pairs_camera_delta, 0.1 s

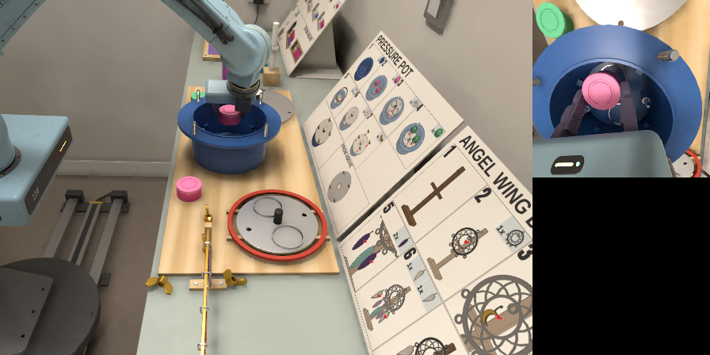R -59 -149 932, -11 46 88, 99 2 11, 48. Base. Camera 549, 8 -79 -60

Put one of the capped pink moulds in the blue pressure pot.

position x=-1 y=+2 z=+1 rotation rx=-0.1 ry=-0.1 rz=+0.0 grip=-10 | base forward=+0 left=+0 turn_left=+0.0
